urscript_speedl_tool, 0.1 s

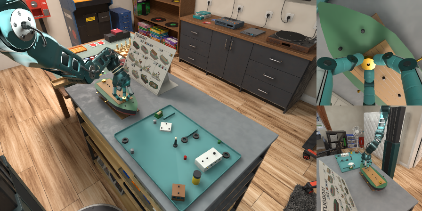R -190 652 884, 0 100 0, -89 0 46, 18, tips 0 -19 151, 14 8 151, -14 8 151. Base. Camera 1586, 0 63 78, 100 0 0

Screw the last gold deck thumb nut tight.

speedl(in_tool([0.000, 0.000, 0.000, 0.04, -0.01, 0.81]), a=5)
rq_move(249)
set_thumb([0.000, -0.045, 0.019])
set_index([0.054, 0.030, 0.031])
set_middle([-0.049, 0.024, 0.030])
set_base([0.000, 0.000, 0.00])
